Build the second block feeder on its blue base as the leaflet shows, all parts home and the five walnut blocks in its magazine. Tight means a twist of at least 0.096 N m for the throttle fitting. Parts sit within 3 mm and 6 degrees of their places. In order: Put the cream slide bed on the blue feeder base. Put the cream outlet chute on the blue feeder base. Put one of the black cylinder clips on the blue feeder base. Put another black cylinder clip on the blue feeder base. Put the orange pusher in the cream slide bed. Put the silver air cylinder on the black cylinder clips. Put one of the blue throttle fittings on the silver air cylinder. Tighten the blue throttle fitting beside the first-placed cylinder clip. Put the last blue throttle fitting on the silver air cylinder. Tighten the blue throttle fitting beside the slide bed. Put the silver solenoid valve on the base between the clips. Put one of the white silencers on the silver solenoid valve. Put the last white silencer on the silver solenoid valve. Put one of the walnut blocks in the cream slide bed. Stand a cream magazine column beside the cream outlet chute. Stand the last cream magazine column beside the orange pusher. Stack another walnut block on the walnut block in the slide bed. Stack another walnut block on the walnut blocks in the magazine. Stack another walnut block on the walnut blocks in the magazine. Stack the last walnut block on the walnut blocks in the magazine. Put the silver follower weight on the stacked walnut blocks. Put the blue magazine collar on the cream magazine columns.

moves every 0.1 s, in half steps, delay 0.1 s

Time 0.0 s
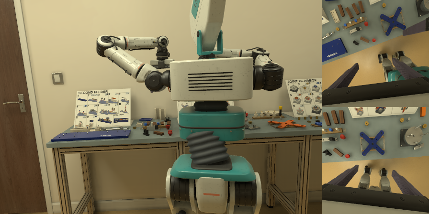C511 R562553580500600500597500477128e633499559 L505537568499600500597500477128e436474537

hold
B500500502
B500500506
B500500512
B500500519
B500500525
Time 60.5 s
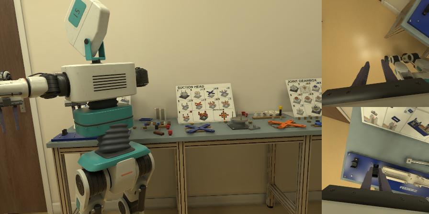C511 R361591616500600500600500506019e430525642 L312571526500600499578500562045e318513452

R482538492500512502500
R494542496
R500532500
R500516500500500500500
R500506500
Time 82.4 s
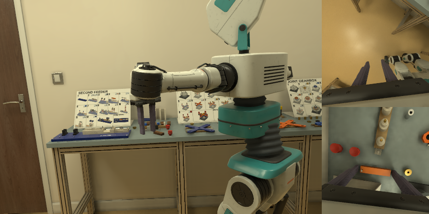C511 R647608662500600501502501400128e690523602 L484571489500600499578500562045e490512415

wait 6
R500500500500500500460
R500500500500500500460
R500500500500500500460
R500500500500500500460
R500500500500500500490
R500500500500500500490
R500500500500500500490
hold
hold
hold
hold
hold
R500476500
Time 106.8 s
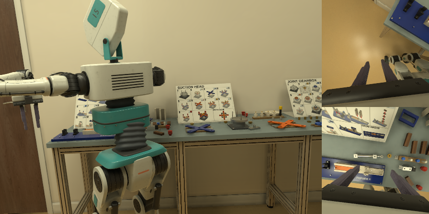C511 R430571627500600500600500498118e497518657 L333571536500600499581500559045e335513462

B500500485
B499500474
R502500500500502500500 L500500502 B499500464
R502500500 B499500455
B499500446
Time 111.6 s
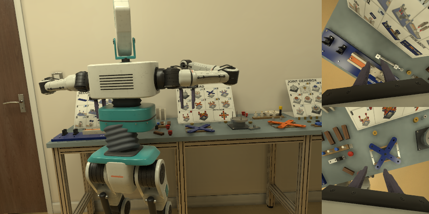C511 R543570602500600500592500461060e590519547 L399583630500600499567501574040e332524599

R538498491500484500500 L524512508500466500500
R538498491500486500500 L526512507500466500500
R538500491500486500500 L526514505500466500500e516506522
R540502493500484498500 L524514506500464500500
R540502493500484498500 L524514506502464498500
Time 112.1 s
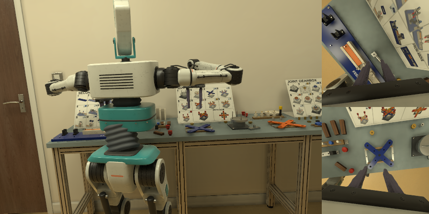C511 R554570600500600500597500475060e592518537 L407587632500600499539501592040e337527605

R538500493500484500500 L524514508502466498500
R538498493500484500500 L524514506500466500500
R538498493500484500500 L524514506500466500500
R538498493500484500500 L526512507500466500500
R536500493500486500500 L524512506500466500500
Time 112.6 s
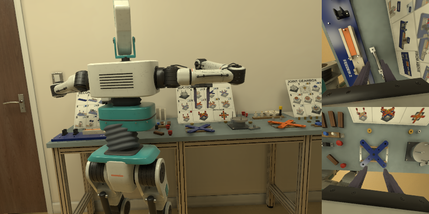C511 R564570598499600500600501491060e593517530 L413590634500600499506501600040e342531610

R528500495500488498500 L518510504500474500500
R520500498500492498500 L512506504500484500500
R510498498 L506504502500492500500
R504500498500498500500 L502502500502496500500
hold
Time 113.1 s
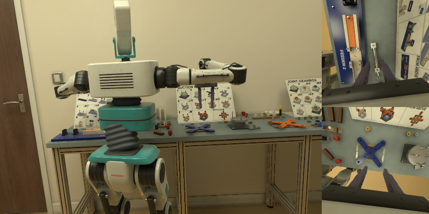C511 R569570597500600500600500498060e593517528 L417592635500600500491500600040e345533613

R500500500
hold
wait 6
L500510502
L500522502
L500534500
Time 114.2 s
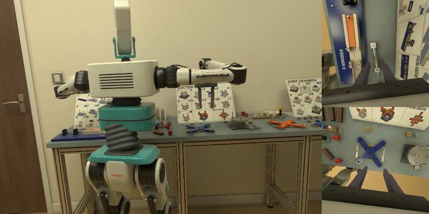C511 R569570597500600500600500498060e593517528 L416594635500600500491500600040e345534612

L500540500498500498500
L500542500
L500540502
L502532502
L502522500
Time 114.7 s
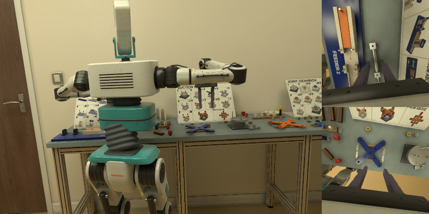C511 R569570597500600500600500498060e593517528 L416605635501600499491501600040e345538611

L502512500
hold
hold
hold
L500500500500500500460
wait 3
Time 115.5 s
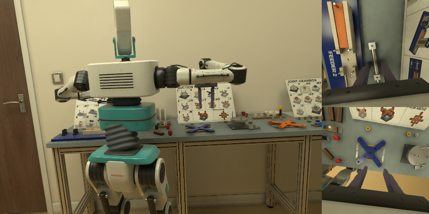C511 R569570597500600500600500498060e593517528 L417607635501600499491501600037e345538611

hold
hold
hold
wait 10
L498478500
L498454498
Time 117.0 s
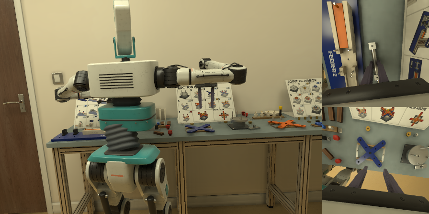C511 R569570597500600500600500498060e593517528 L417605635501600499491501600015e345538611

L500432498
L494422496
L468440489
L440468481500502502500
L423488476500504500500
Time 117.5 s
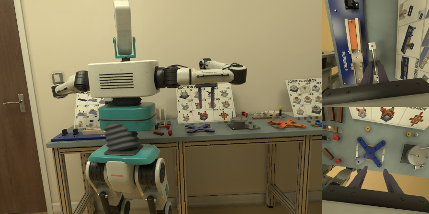C511 R569570597500600500600500498060e593517528 L410589633501600500492500600015e339530607

L417498472500504500500
L415500474500504502500
L415498474498504502500
L415498474498504500500
L415498474500504500500
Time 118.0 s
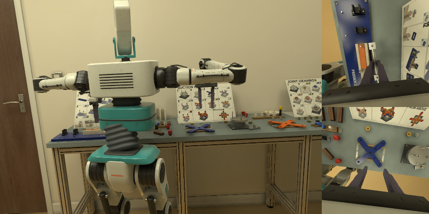C511 R569570597500600500600500498060e593517528 L386589626501600499496501600015e324516583

L415498474500504502500
L417498472500504502500e488448412
L417500472500504502500
L415500472500504500500
L415502472
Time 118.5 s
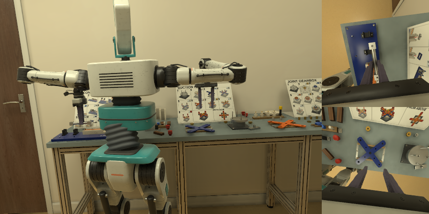C511 R569570597500600500600500498060e593516527 L363589618501600500500500600015e322502558

L421504476500504502500
L448514483
L476524492
L492518498
L498508500
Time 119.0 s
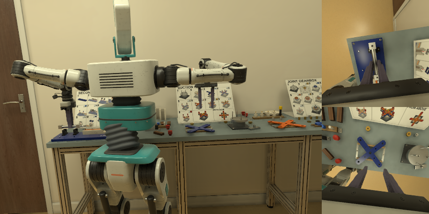C511 R569570597500600500600500498060e593516527 L351593614500600500502500600015e323497551

hold
hold
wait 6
L500500500500500498500
L500502500
L500504500
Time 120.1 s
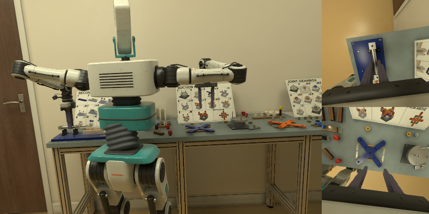C511 R569570597500600500600500498060e593516527 L351594614501600500502500600015e323497551

L500506500
L500508500
L500508500
L500512500
L500514500
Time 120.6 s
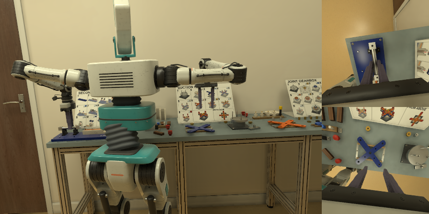C511 R569570597500600500600500498060e593516527 L351595614501600500502500600015e323497551

L502514500
L500512500
L500508498
L500508498
L500510498
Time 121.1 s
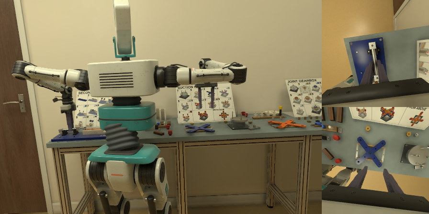C511 R569570597500600500600500498060e593516527 L351598614500600500502500600015e323498553

L500512498
L500514498
L500514500
hold
L498500500500500500500
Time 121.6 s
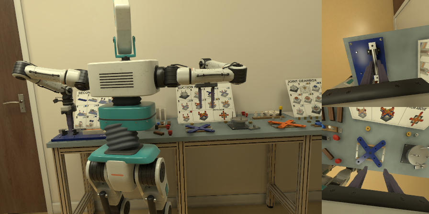C511 R569570597500600500600500498060e593516527 L351599614500600500502500600015e322498554

hold
L498498500500500498500
hold
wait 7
L498500498500500498519
hold
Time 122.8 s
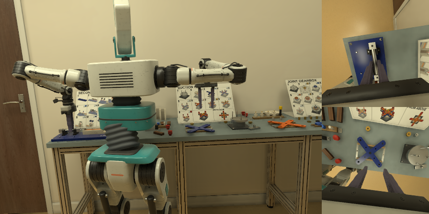C511 R569570597500600500600500498060e593516527 L351599614500600500502500600015e323498553

hold
hold
hold
hold
hold
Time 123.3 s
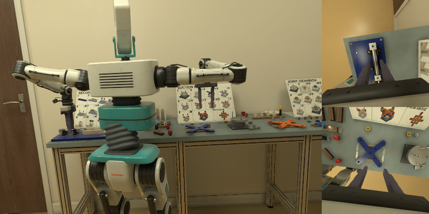C511 R569570597500600500600500498060e593516527 L351599614501600500502500600034e323498553

hold
L500482500
L504462500
L516444502500494500500
L534438507500486500500
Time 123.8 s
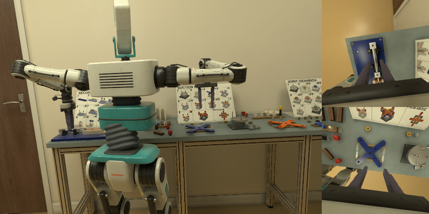C511 R569570597500600500600500498060e593516527 L352591614501600500500500600034e323496550

L562460513498478500500
L586488518498470500500
L594502520500464500500
L596504520500464500500
L596502520500464500500
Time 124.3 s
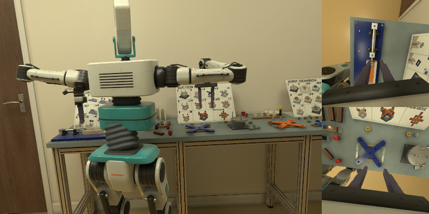C511 R569570597500600500600500498060e593516528 L374586619500600500472500596034e322505567

L594502520500464498500
L594502520500464498500
L594502522500464500500
L594502522500464500500e552564605
L594500522500464498500
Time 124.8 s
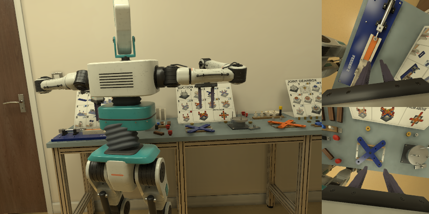C511 R569570597500600500600500498060e593516528 L401587625501600500441500581034e331524596

L594500520500464500500
L594502518500464500500
L594500520502464498500
L594500518500466498500e587524568
L596500518500466500500e587502564
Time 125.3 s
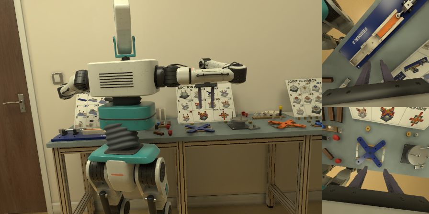C511 R569570597500600500600500498060e593517528 L427587630501600500418501557034e354536619

L596500520500464500500e589492556
L594500520502464498500e585484548
L594502518502464498500
L594500520500466498500
L594500520500466500500
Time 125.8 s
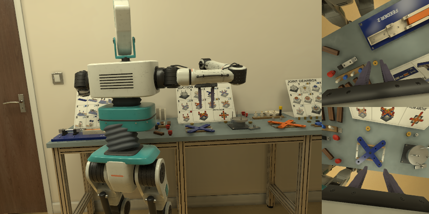C511 R569570597500600500600500498060e593517528 L453587636500600500403500526034e379534632

L594504520502464500500
L588512518502468498500
L556524513502480498500
L522532506500492498500
L504524500
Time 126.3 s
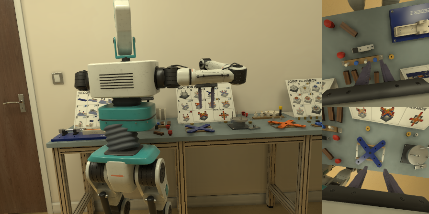C511 R569570597500600500600500498060e593517528 L471592639499600500400499503034e398536634

L500512500
L498504500502500498500
hold
L500500500
hold
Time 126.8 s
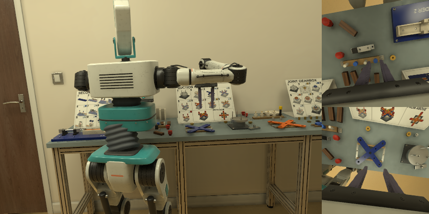C511 R569570597500600500600500498060e593517528 L471593639501600501400501503034e397537633

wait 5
L500508500
L498518500
L498530498
L498534498
L498528500
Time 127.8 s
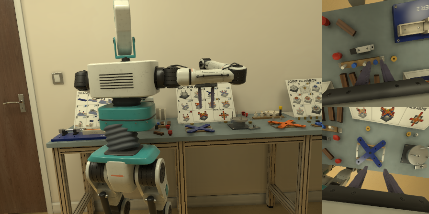C511 R569570597500600500600500498060e593517528 L471599639501600500400501503034e396540633

L498518500
L500510500
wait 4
L500500500
hold
hold
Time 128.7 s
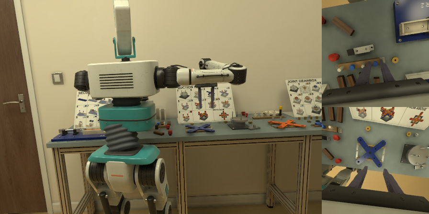C511 R569570597500600500600500498060e593517528 L471601639501600501400501503034e396541632

hold
L500500500500498500466
hold
hold
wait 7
L500486500
